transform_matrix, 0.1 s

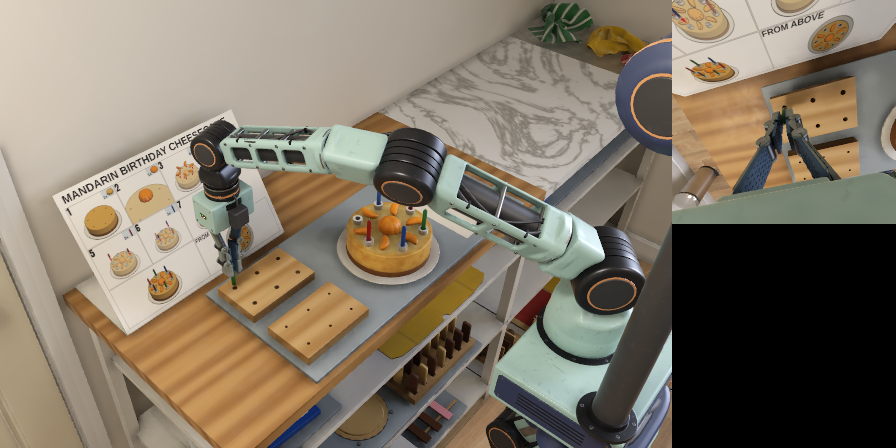R 622 282 99, 0 0 -100, -1 -100 0, 8. Base. Camera -165 855 1016, 51 -57 -65, -74 -67 1
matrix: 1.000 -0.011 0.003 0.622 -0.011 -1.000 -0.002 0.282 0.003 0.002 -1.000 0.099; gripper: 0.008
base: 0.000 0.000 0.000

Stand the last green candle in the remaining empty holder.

matrix: 1.000 -0.010 0.001 0.623 -0.010 -1.000 -0.003 0.282 0.001 0.003 -1.000 0.130; gripper: 0.000
